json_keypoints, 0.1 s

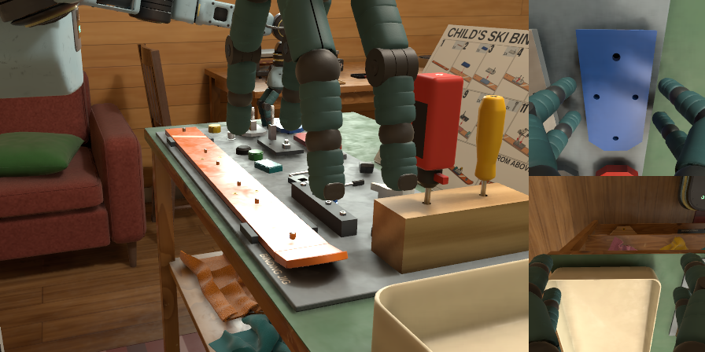R 216 -671 1067, 0 0 -100, 0 100 0, 112, tips 19 -66 131, 19 66 131, -19 66 131, -19 -66 131. L 597 306 850, 0 0 -100, 100 0 0, 73, tips 19 45 131, 19 -44 131, -19 -44 131, -19 44 131. Base. Camera 89 -955 1140, 32 90 -30, 94 -34 0
{"right": {"points": [215.6, -671.3, 1186.6, 215.9, -737.0, 1066.5, 215.8, -605.3, 1066.7], "thumb": [18.6, -65.9, 131.1], "index": [18.6, 65.7, 131.2], "middle": [-18.6, 65.7, 131.2], "ring": [-18.6, -65.7, 131.2]}, "left": {"points": [597.0, 305.8, 969.7, 643.8, 305.8, 849.7, 550.3, 305.5, 849.6], "thumb": [18.6, 45.2, 131.2], "index": [18.6, -44.5, 131.1], "middle": [-18.6, -44.5, 131.1], "ring": [-18.6, 44.4, 130.8]}, "base": [0.0, 0.0, 0.000]}

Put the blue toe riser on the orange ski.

{"right": {"points": [215.4, -671.5, 1186.7, 215.7, -737.1, 1066.5, 215.7, -605.4, 1066.8]}, "left": {"points": [596.8, 305.8, 968.5, 640.6, 305.8, 848.6, 553.4, 305.6, 848.4], "thumb": [18.6, 39.2, 131.2], "index": [18.6, -38.4, 131.1], "middle": [-18.6, -38.5, 131.1], "ring": [-18.6, 37.4, 130.8]}, "base": [0.0, 0.1, 0.000]}
